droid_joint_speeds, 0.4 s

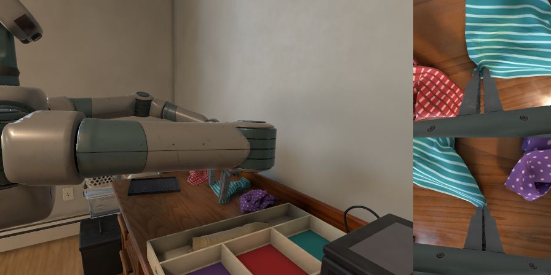R joints 88 19 -94 82 -87 76 -108, 668 -11 37, 0 18 -98, -15 -97 -18, 2. L joints 97 23 -113 70 103 -73 34, 735 174 18, 0 -1 -100, -17 -99 1, 6. Torso joints 581. Base. Camera 159 -708 423, 52 84 -18, 85 -52 2

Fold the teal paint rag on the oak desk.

[0.00, 0.01, 0.00, 0.01, 0.00, 0.00, 0.02, 1.00, 0.00, 0.00, 0.00, 0.01, 0.00, 0.00, 0.01, 0.96, 0.000, 0.000, 0.000, 0.000]
